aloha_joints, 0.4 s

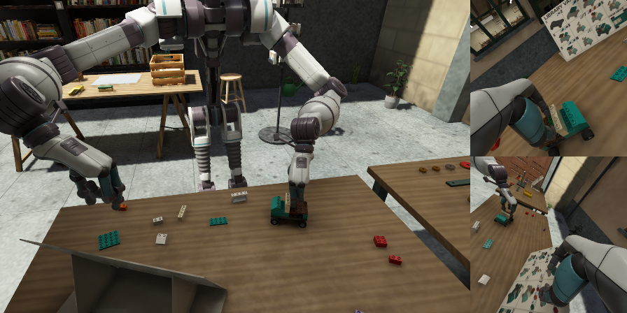R joints 73 55 -61 70 103 -70 -52, 765 -428 318, 0 0 -100, 52 86 0, 26, tips 22 26 153, 22 90 155, 9 54 92. L joints 37 41 -50 105 33 -59 27, 638 133 89, 1 -1 -100, -91 41 -2, 11, tips 21 -35 153, 23 -79 154, 9 -55 89. Torso joints 568. Base. Camera 1313 -267 723, -83 23 -52, 27 96 -1
[0.654, 0.715, -0.876, 1.825, 0.576, -1.026, 0.466, 0.09, 0.021, -0.035, 0.153, 0.023, -0.079, 0.154, 0.009, -0.055, 0.089, 1.280, 0.960, -1.062, 1.218, 1.791, -1.225, -0.911, 0.22, 0.022, 0.026, 0.153, 0.022, 0.090, 0.155, 0.009, 0.054, 0.092, 0.568, 0.000, 0.000, 0.000]

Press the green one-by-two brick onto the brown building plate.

[0.655, 0.719, -0.875, 1.828, 0.580, -1.030, 0.464, 0.11, 0.021, -0.034, 0.153, 0.023, -0.080, 0.154, 0.009, -0.055, 0.090, 1.283, 0.962, -1.061, 1.221, 1.790, -1.226, -0.909, 0.21, 0.022, 0.026, 0.153, 0.022, 0.090, 0.155, 0.009, 0.054, 0.092, 0.568, 0.000, 0.000, 0.000]
